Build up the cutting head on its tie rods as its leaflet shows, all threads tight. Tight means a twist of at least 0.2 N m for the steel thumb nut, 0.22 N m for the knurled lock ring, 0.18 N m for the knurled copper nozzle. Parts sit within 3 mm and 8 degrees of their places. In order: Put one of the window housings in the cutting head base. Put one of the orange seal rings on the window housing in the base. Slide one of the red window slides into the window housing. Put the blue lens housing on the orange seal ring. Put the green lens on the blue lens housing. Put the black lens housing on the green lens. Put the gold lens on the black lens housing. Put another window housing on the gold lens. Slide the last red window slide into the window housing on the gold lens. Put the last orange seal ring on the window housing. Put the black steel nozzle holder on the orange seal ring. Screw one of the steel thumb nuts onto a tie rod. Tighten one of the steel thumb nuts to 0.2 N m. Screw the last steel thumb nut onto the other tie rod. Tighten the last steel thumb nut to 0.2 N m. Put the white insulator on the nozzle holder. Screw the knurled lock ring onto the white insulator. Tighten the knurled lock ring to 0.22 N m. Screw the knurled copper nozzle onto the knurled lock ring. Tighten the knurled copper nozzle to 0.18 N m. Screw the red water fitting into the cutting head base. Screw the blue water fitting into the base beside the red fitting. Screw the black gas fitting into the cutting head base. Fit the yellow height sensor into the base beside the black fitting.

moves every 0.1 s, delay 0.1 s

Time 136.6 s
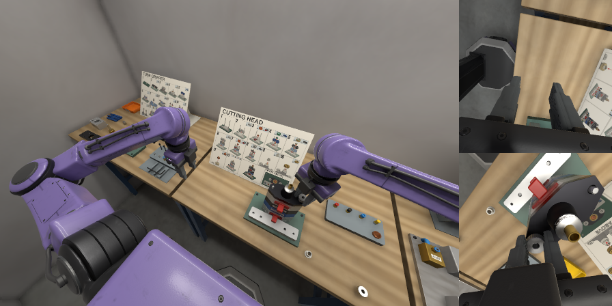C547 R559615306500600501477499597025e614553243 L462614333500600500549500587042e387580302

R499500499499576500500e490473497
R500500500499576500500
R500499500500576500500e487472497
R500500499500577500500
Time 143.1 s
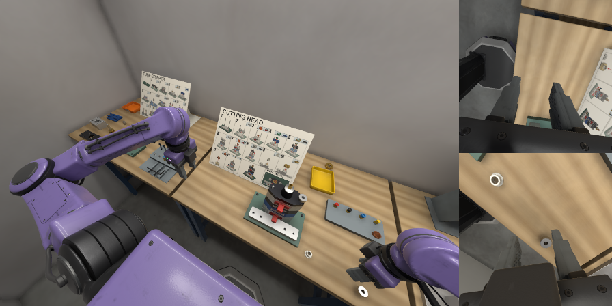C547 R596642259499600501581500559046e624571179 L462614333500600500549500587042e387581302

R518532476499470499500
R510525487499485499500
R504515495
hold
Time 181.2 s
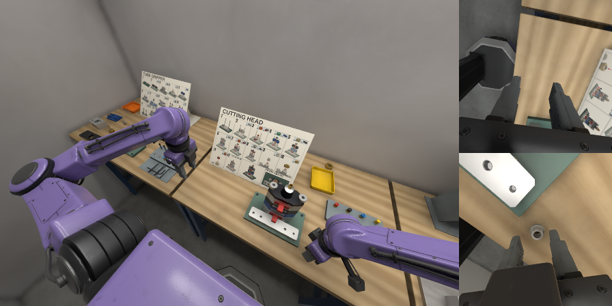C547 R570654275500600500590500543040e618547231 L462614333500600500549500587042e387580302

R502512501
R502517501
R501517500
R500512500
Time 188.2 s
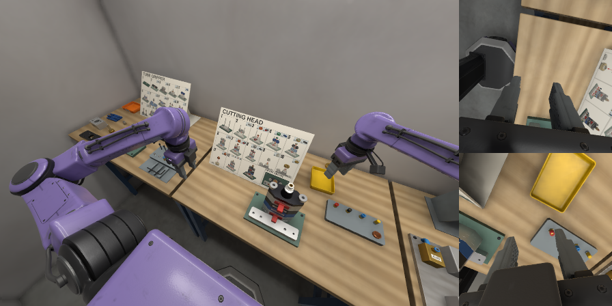C547 R604625335500600499597501524055e604552254 L462614333500600500549500587042e387581302

R508548504501504499500
R503533502501503500500
R500517501
R500508500
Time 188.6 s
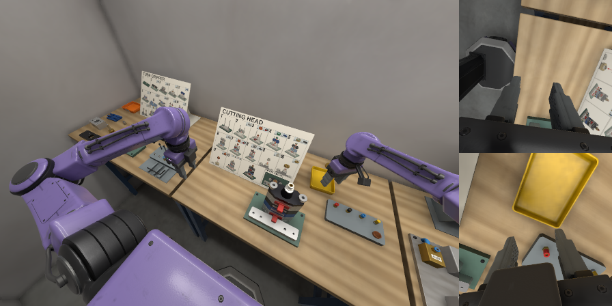C547 R607641336500600499598500519055e604560257 L462614333500600500549500587042e387580302

hold
hold
hold
B501500500
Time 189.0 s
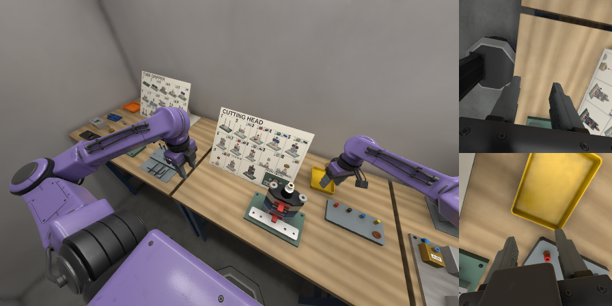C547 R607642336500600500598500519055e604560257 L462614333500600500549500587042e387580302

B508500500
B522500500
B538500500
B551500499
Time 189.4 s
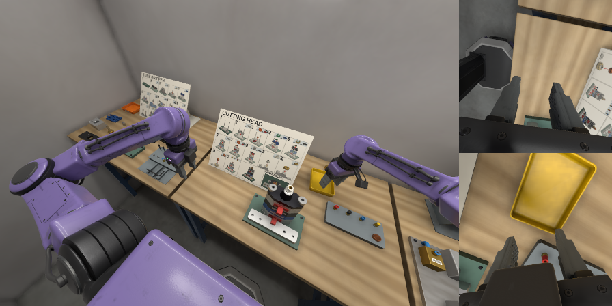C547 R608641337500600501598500519055e605560259 L463614334500600501549499587042e388581304

R503504505499500500500 B559500499
B561500499
B557500500
B547500500
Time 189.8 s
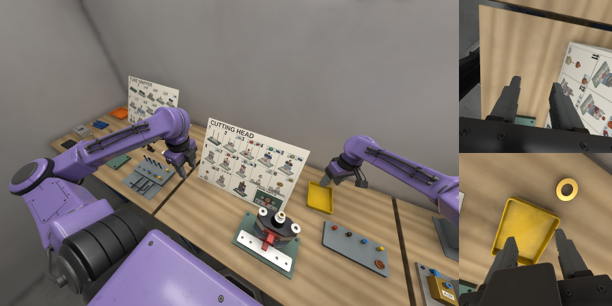C547 R607643336500600500598500519055e603560256 L462614333500600500549500587042e387580301

B534500500
B517500500
hold
hold
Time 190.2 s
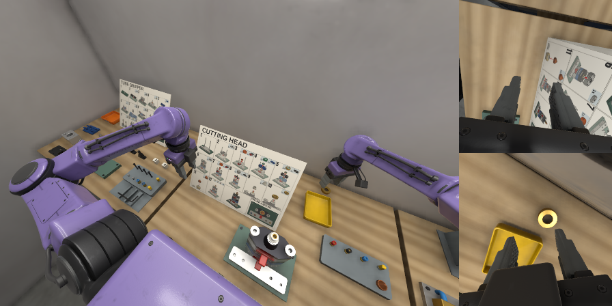C547 R607643336500600499598500519055e603560256 L462615333500600499549501587042e387580301

hold
hold
hold
hold
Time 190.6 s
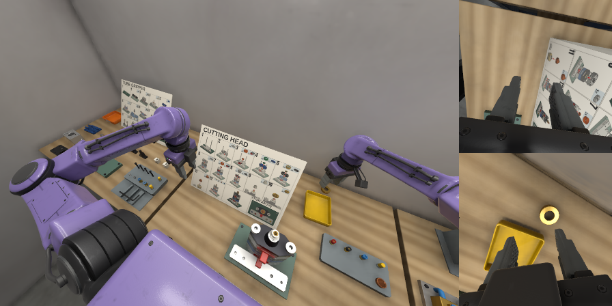C547 R607642336500600500598500519055e604560257 L462614333500600500549500587042e387580302

hold
hold
Re498497501
Re492490504
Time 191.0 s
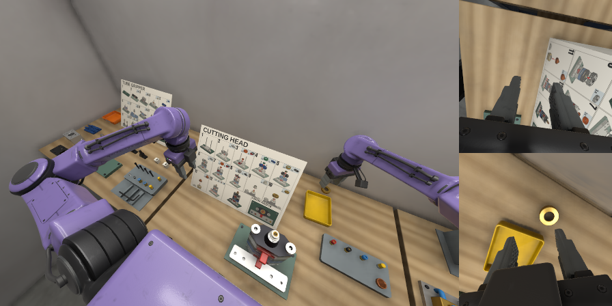C547 R607642337500600500598500519055e604560258 L462614333500600500549500587042e387580302

Re485483508
R500500500e479479510
Re477480511
Re475482511
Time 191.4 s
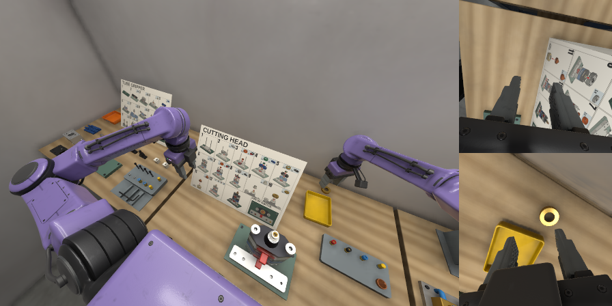C547 R607642336500600500598500519055e598554260 L462614333500600500549500587042e387580302

Re475485511
Re473487512
Re474490511
hold
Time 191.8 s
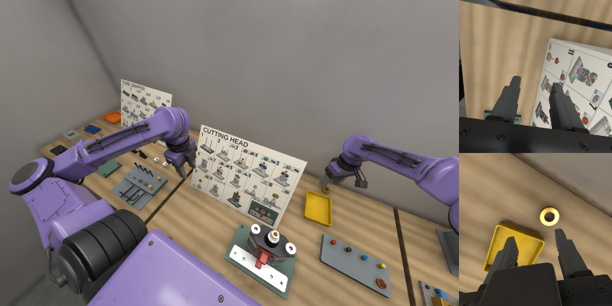C547 R607642336500600500598500519055e589549264 L462614333500600500549500587042e387580302

hold
hold
hold
R505505501
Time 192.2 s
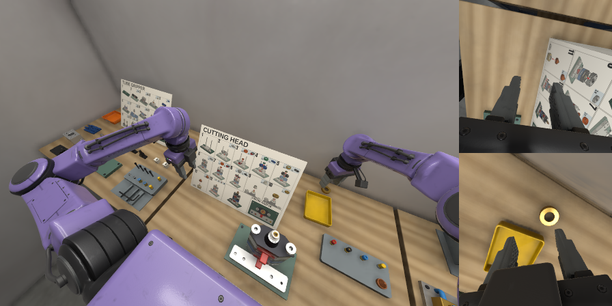C547 R607642336500600500598500519055e587548265 L462614333500600500549500587042e387580302

R509511503
R515522506
R519530508
R517531507
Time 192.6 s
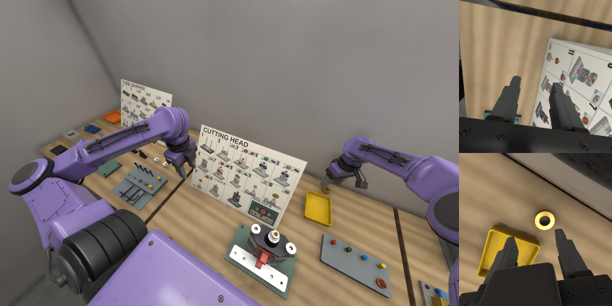C547 R611648338500600500598500519055e589556267 L463614333500600500549500587042e388580302

R511525505
R505515502
hold
hold
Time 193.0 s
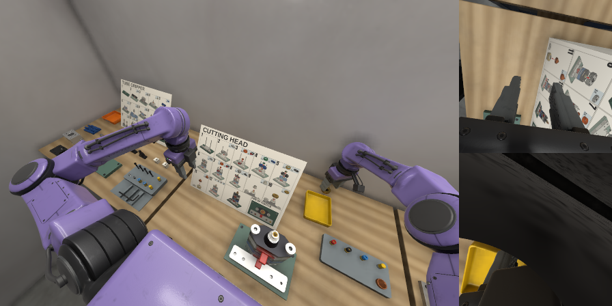C547 R614654339500600500598500519055e590563268 L462614333500600500549500587042e387580302

hold
hold
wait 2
R499505500
R499511500
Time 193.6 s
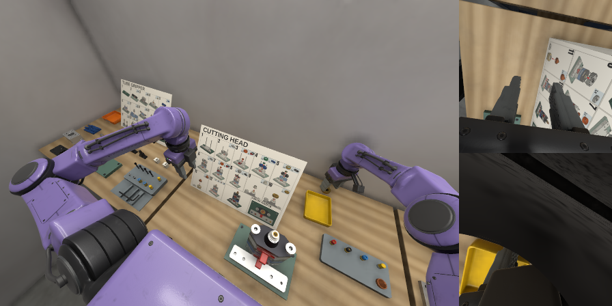C547 R614655339500600500598500519055e590563268 L462614333500600500549500587042e387580302

R499517500
R500518500
R500513500
R500506500
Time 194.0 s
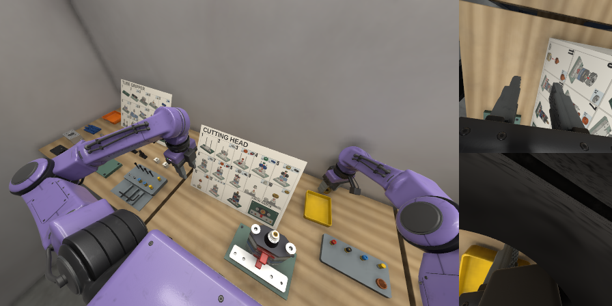C547 R614660339500600500598500519055e589567268 L462614333500600500549500587042e387580302

hold
R499500500501500500470
R500500500
hold
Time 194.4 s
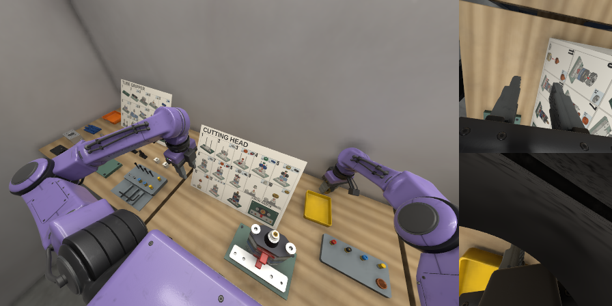C547 R614661339500600500598500519036e589567268 L462614333500600500549500587042e387580302

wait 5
R501500500
hold
hold
hold
R500494500
R499485500500499500500
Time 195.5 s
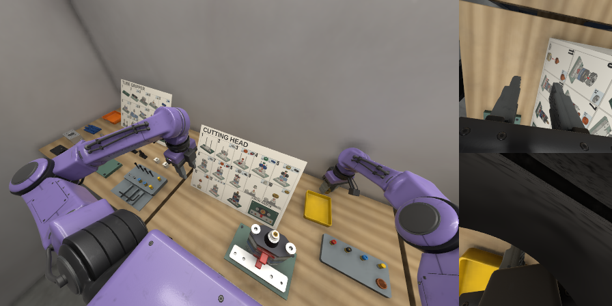C547 R614660339500600500598500519036e590567268 L462614333500600500549500587042e387580302

R495468498500494500500
R489453495500487500500
R479440490499472500500
R468433485499457500500
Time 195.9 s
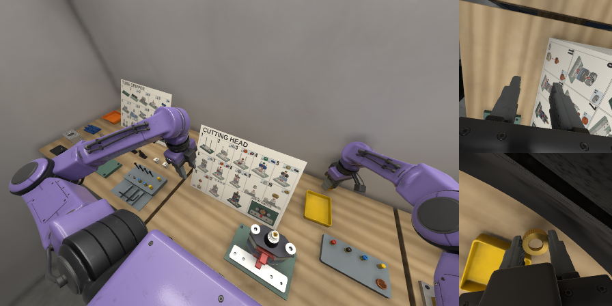C547 R611647338500600501595499531036e589554266 L462614333500600500549500587042e387580302

R459432481499445500500
R456432479499440500500
R454434479499438500500
R454434479499438500500
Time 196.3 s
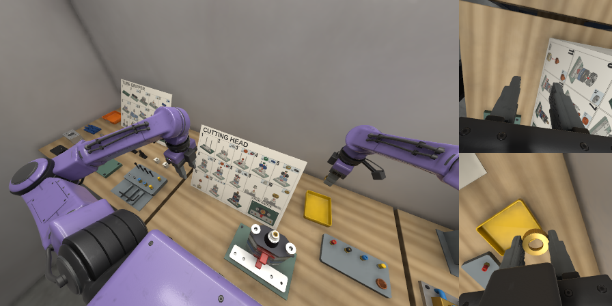C547 R597625332501600501556499583036e588534256 L462614333500600500549500587042e387580302

R453434479499438500500
R453434479499438500500
R453434479499437500500
R454435479499437501500
